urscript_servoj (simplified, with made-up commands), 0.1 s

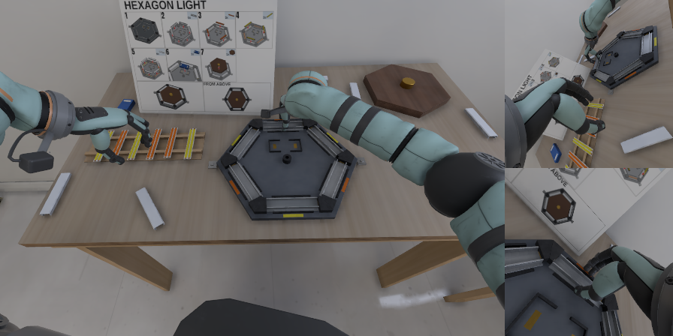R joints 79 17 -63 62 59 -70 74, 645 48 31, 5 7 -100, 98 20 6, 32, tips 12 17 104, 17 62 105, 3 62 105. L joints 14 60 23 139 115 -113 50, 371 301 171, 4 -3 -100, -87 50 -5, 41, tips 12 -12 104, 18 -66 106, 4 -66 105. Torso joints 229. Base. Head 12 46. Camera 144 19 494, 57 14 -81, 21 -98 -3
right: servoj([1.3855, 0.2980, -1.0925, 1.0741, 1.0324, -1.2287, 1.2962])
right: rq_move(154)
right: set_thumb([0.012, 0.017, 0.104])
right: set_index([0.017, 0.062, 0.105])
right: set_middle([0.003, 0.062, 0.105])
left: servoj([0.2451, 1.0544, 0.4101, 2.4221, 2.0096, -1.9658, 0.8782])
left: rq_move(124)
left: set_thumb([0.012, -0.012, 0.104])
left: set_index([0.018, -0.066, 0.106])
left: set_middle([0.004, -0.066, 0.105])
set_torso([0.229])
set_base([0.000, 0.000, 0.0000])
set_head([0.2101, 0.8018])

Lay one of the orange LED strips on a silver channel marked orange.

right: servoj([1.3880, 0.3027, -1.0892, 1.0834, 1.0380, -1.2385, 1.2996])
right: rq_move(153)
right: set_middle([0.003, 0.061, 0.105])
left: servoj([0.2463, 1.0496, 0.4096, 2.4130, 2.0133, -1.9666, 0.8622])
left: rq_move(122)
left: set_middle([0.004, -0.067, 0.105])
set_base([0.000, 0.000, -0.0001])
